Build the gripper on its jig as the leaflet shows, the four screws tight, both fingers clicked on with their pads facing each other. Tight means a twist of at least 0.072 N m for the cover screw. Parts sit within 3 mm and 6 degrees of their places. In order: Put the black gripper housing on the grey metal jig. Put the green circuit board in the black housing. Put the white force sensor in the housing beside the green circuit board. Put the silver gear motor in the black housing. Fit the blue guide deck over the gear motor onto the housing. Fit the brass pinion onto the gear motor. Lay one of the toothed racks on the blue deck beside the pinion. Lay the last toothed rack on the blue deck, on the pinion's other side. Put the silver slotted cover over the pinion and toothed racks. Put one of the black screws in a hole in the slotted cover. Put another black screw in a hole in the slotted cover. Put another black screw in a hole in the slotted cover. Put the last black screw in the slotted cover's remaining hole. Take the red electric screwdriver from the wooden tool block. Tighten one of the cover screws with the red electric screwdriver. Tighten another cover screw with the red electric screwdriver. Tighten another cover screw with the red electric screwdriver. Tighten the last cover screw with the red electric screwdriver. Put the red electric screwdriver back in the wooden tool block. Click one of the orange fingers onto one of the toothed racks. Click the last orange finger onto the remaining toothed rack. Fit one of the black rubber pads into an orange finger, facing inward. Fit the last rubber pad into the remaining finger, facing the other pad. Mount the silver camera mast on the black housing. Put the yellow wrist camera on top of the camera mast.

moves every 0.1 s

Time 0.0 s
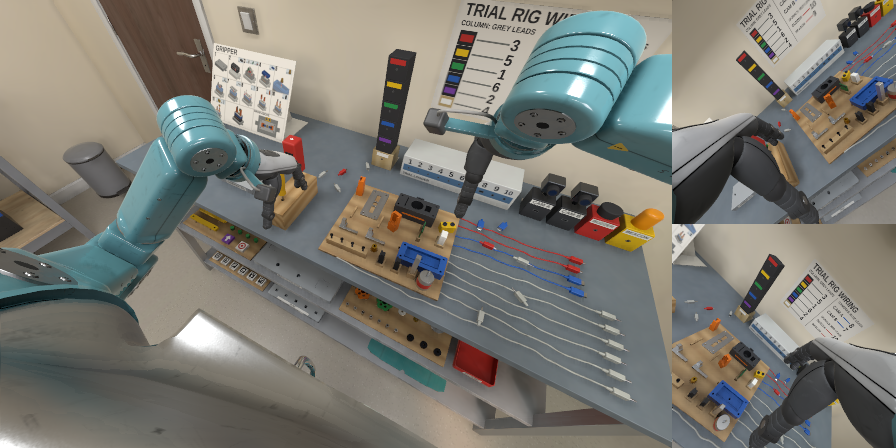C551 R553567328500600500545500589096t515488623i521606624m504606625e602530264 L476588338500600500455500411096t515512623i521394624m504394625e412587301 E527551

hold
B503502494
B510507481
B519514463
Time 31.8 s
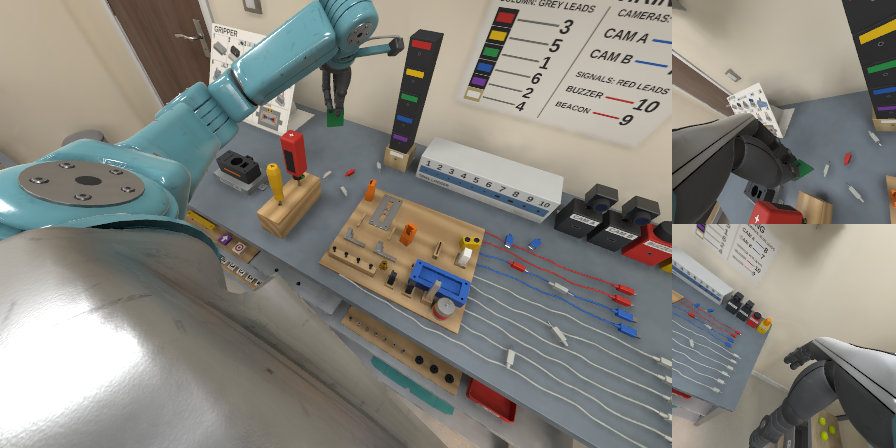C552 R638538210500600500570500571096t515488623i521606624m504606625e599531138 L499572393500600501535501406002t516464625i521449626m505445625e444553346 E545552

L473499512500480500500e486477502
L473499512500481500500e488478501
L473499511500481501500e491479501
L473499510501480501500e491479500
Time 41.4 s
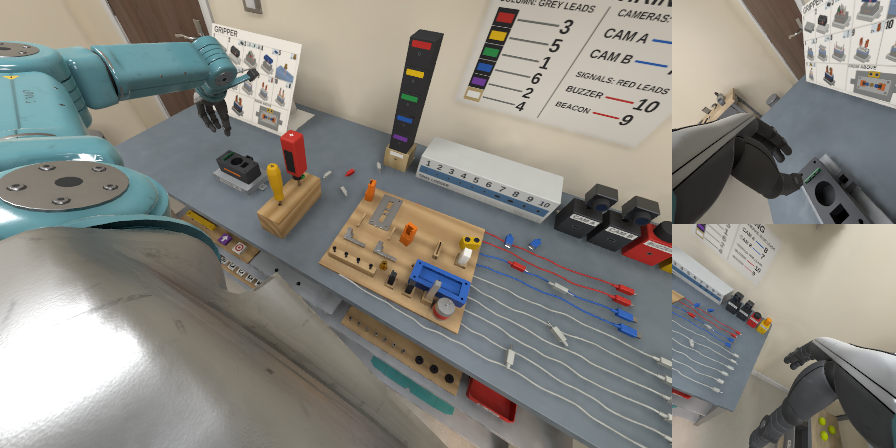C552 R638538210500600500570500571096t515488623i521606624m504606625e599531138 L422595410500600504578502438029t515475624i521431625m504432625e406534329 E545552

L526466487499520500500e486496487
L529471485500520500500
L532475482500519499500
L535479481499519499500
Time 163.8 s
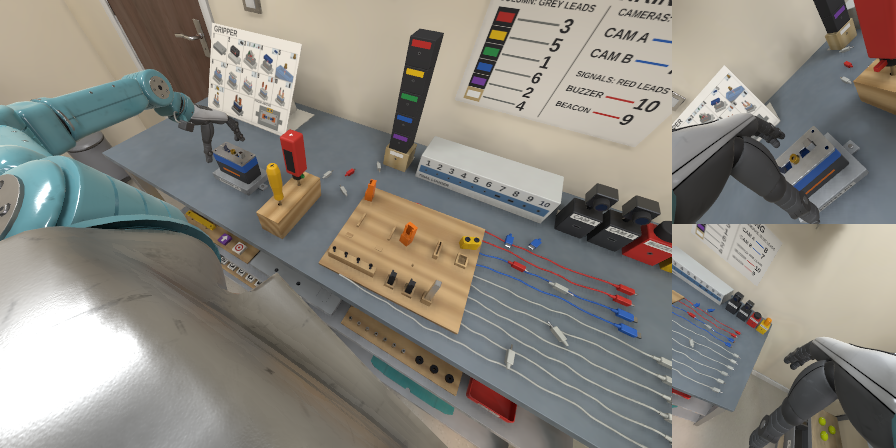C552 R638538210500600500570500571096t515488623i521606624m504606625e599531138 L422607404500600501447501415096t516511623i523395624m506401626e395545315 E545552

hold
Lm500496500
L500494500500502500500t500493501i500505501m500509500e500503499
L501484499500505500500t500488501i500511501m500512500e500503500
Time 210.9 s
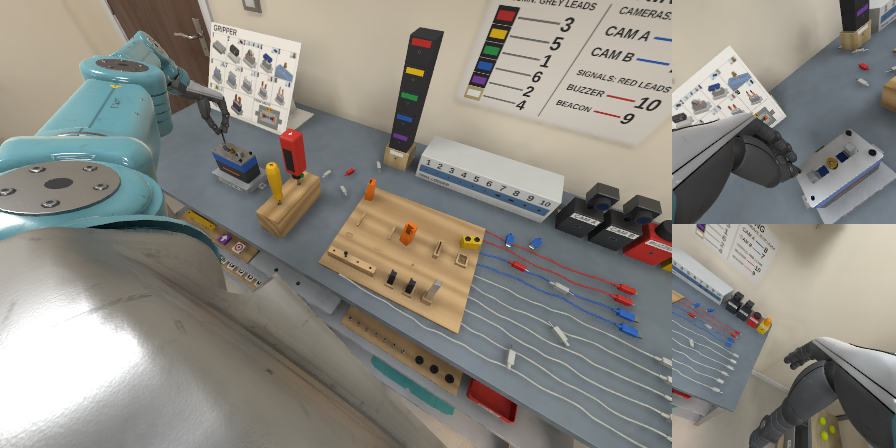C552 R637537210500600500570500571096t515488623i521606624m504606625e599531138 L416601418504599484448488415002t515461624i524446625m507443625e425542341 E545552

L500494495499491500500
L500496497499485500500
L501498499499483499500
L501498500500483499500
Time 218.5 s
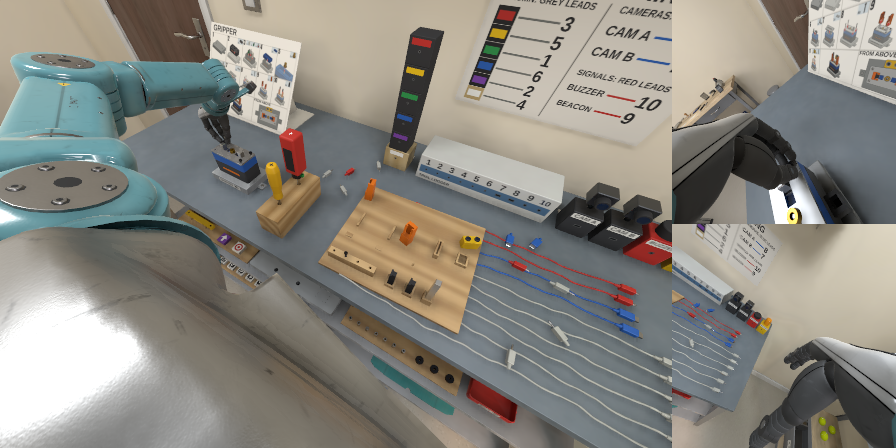C552 R637537210500600500570500571096t515488623i521606624m504606625e599531138 L417610418504600506586499449008t514464624i524443625m507440625e414539335 E545552

Lt500504500
Lm500499500
hold
L500498500t501501500
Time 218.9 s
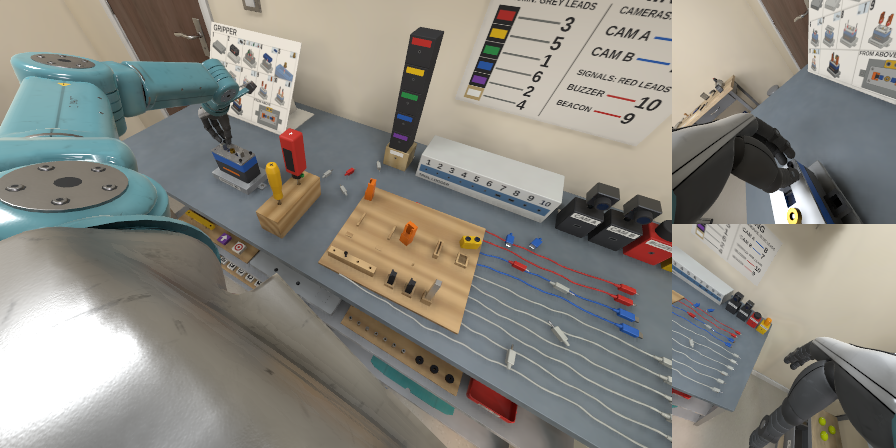C552 R637537210500600500570500571096t515488623i521606624m504606625e599531138 L417610418504600506586499449014t514467624i524439625m507438625e414539335 E545552

L500489500
L501478500500501500500
L504470499499506501500
L508466497499512501500
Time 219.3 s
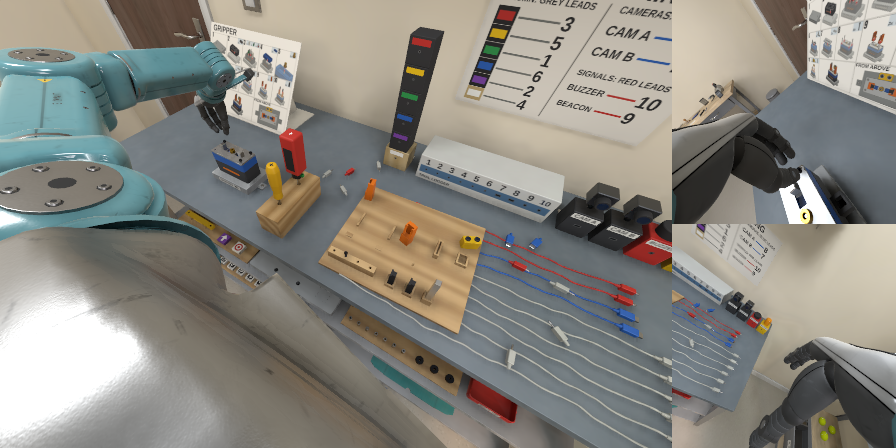C552 R637537210500600500570500571096t515488623i521606624m504606625e599531138 L418600418504600505583500444014t515468624i524439625m507438625e412537334 E545552

L512466496500516500500
L517468495500518500500
L521471493499519500500
L525474493499520500500
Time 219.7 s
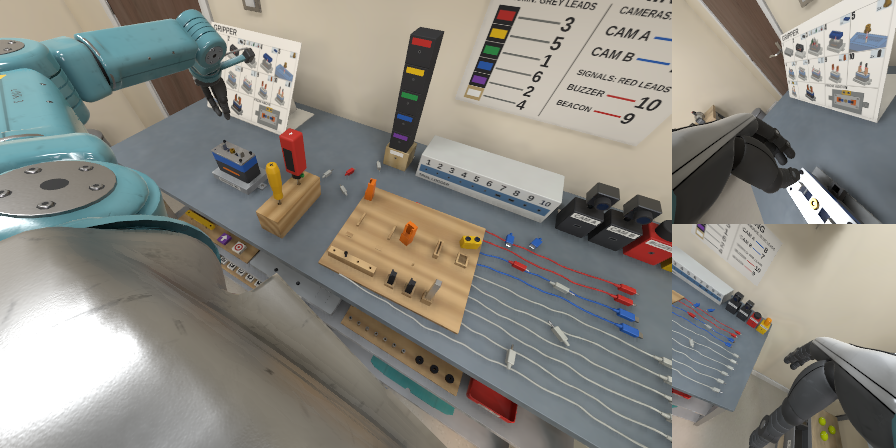C552 R637537210500600500570500571096t515488623i521606624m504606625e599531138 L426587415505600504565500424014t515468624i524439625m507438625e406534329 E545552

L527478492499520500500
L530480491500520500500
L532483490500519500500
L533486490499519500500
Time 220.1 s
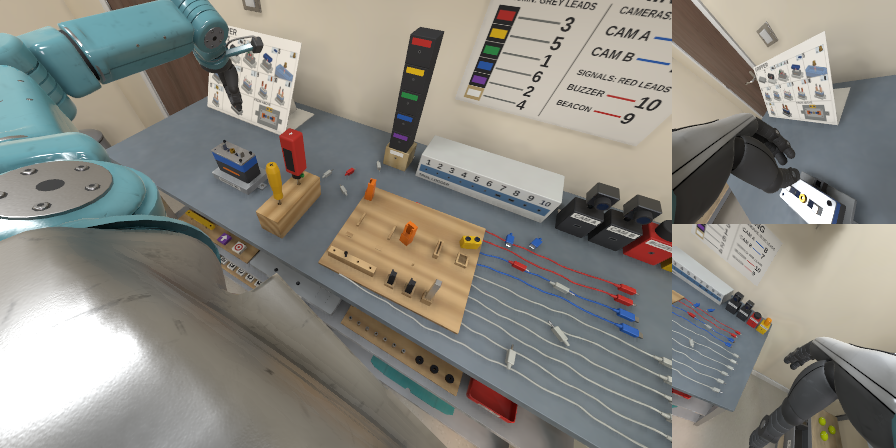C552 R637537210500600500570500571096t515488623i521606624m504606625e599531138 L439579411505600502540500409014t515468624i524439625m507438625e404532327 E545552

L533488490499520500500
L533490489500520500500
L533491487500519500500
L533493485500519500500
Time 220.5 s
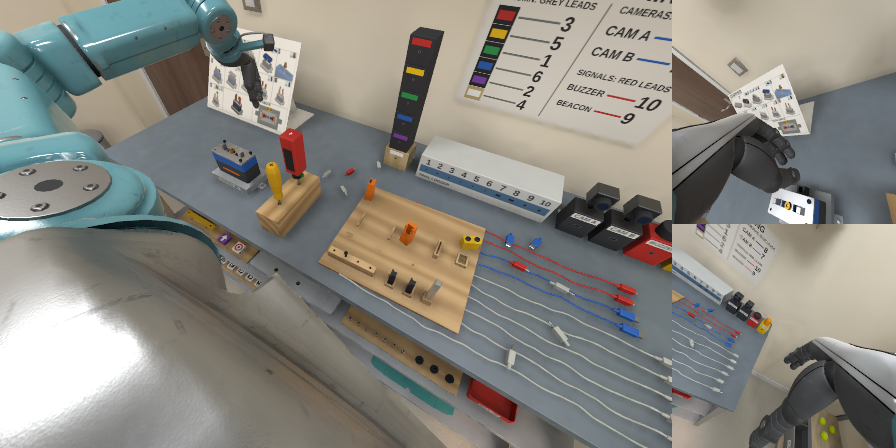C552 R637537210500600500570500571096t515488623i521606624m504606625e599531138 L453574406505600501513500401014t515468624i524439625m507438625e404532327 E545552

L533494484500520500500
L532495483500520500500
L531496481499519500500
L530497478499519500500
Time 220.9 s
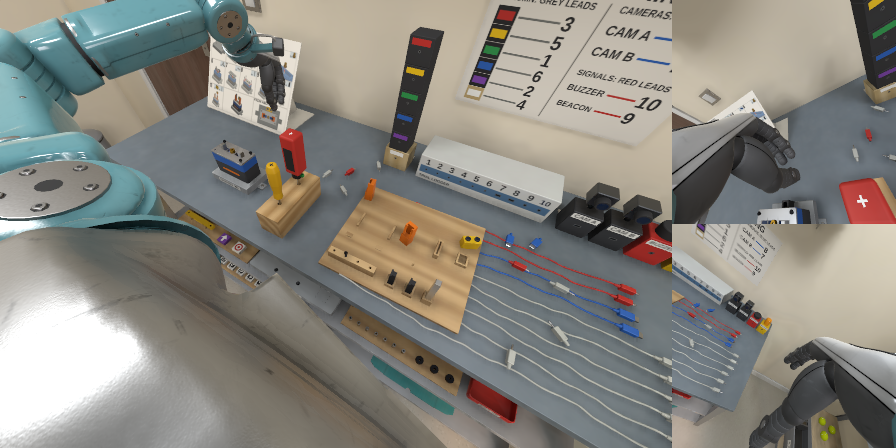C552 R637537210500600500570500571096t515488623i521606624m504606625e599531138 L465573400504600499487500401014t515468624i524439625m507438625e404532327 E545552

L529498477500520500500
L528498476500520500500
L526499474500519500500
L524500472500519500500
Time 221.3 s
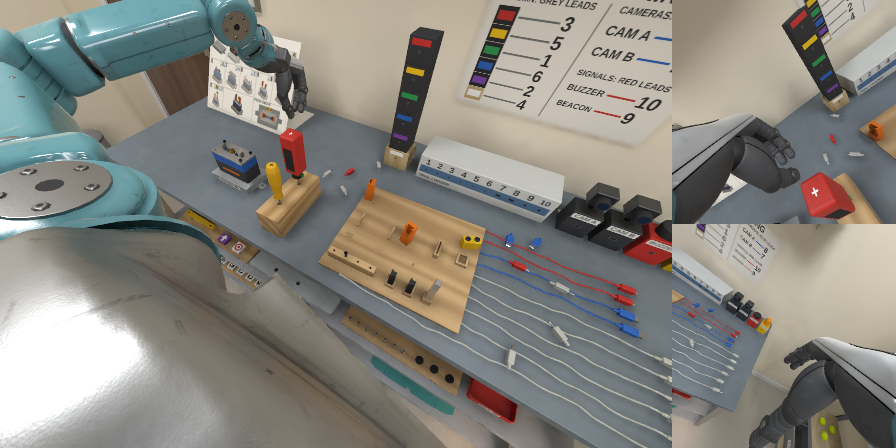C552 R637537210500600500570500571096t515488623i521606624m504606625e599531138 L478572388503600499456500410014t515468624i524439625m507438625e404532327 E545552

L522500470500519500500
L521500470500520500500
L519501469500520501500e499503500
L518502468500519500500
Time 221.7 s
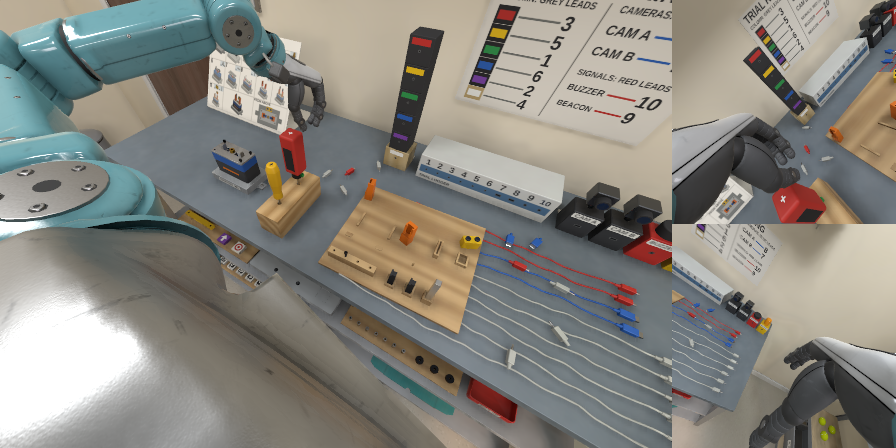C552 R637537210500600500570500571096t515488623i521606624m504606625e599531138 L486572375502600499432500426014t515468624i524439625m507438625e404531326 E545552

L517504467499519500500
L515505467499520500500
L514507467500520500500
L514509467500519500500
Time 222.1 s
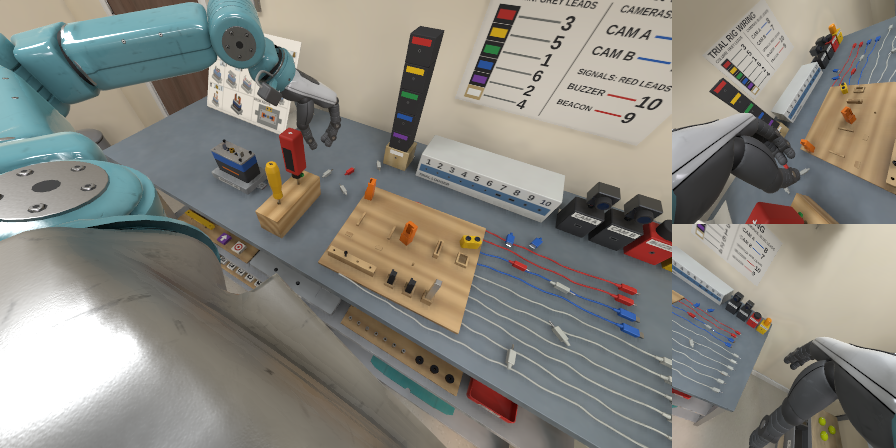C552 R637537210500600500570500571096t515488623i521606624m504606625e599531138 L492574362501600498416500446014t515468624i524439625m507438625e403531326 E545552

L514512467500519500500
L513514468500520500500
L512516469500520500500
L512518471500519500500
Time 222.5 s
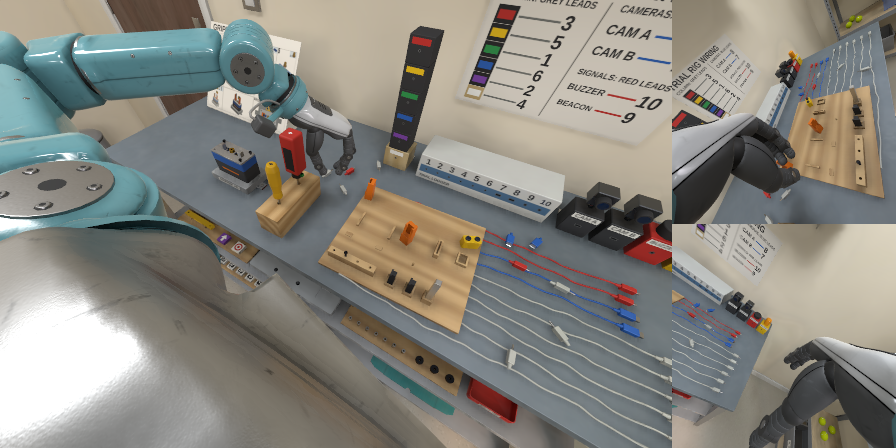C552 R637537210500600500570500571096t515488623i521606624m504606625e600531138 L498579349500600499404500472014t515468624i524439625m507438625e404532327 E545552

L512521473500519500500
L511524474500520500500
L509527477500520500500
L508530480500519500500
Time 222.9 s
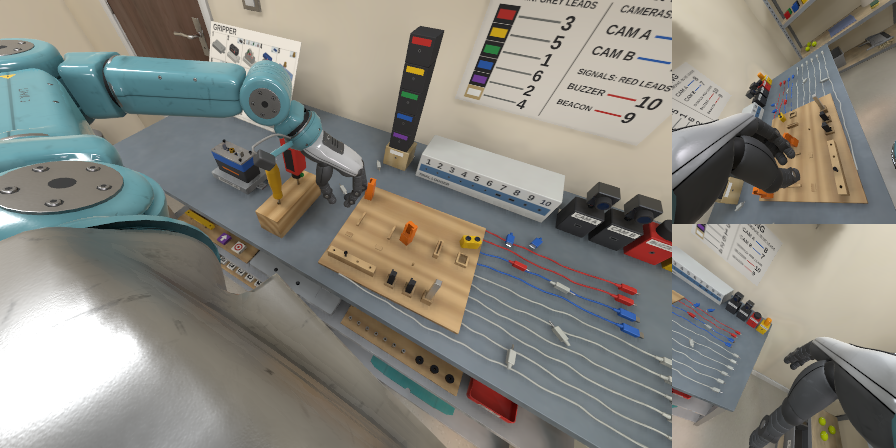C552 R637537210500600500570500571096t515488623i521606624m504606625e599531138 L503591337500600499400500504014t515468624i524439625m507438625e408534330 E545552

L507532484500519500500
L506533486500520500500e515508512
L504535489500519500500e516508512
L503535492501519500500
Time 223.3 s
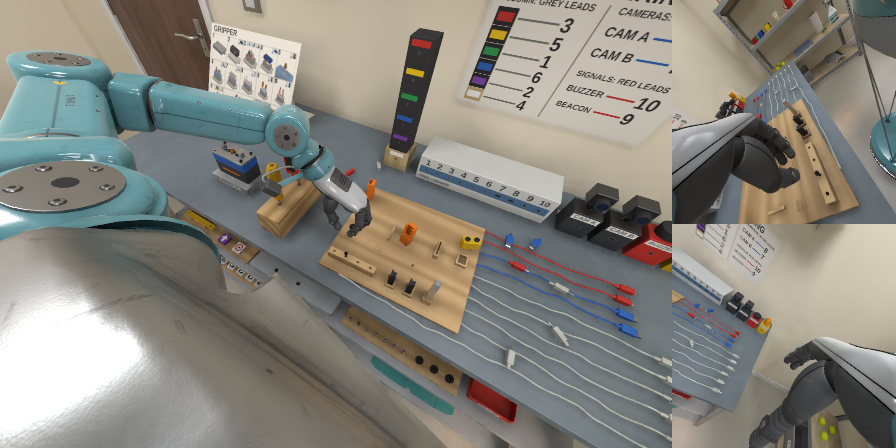C552 R637538210500600500570500571096t515488623i521606624m504606625e599531138 L505606331500600500405500532014t515468624i524439625m507438625e414539335 E545552

L502532495501517500500
L501527497500514500500
L500519499500509500500
L500513500500504499500
